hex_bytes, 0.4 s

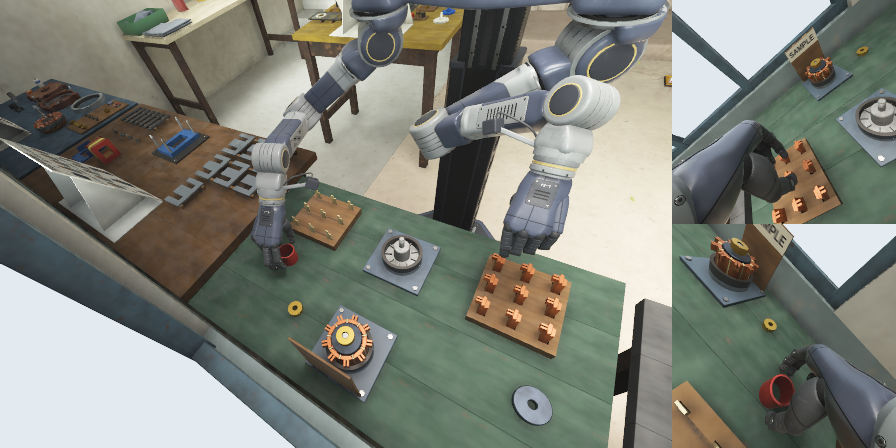R -233 606 421, 1 100 0, -30 1 -95, 62, tips 15 8 124, 24 85 126, 6 85 125, -10 40 66, -22 39 60. L 230 489 312, 0 100 0, 53 0 85, 14, tips 15 -27 124, 15 -67 126, 7 -44 74, -10 -40 66, -21 -39 60. Base. Camera 1441, -13 77 63, 99 17 0

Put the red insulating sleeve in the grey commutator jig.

8017FB8128008008007067FE8458008067937FE8037C9803800800800800800800800800800800800800DB2800800800800800800800800800800800800800800800800800800
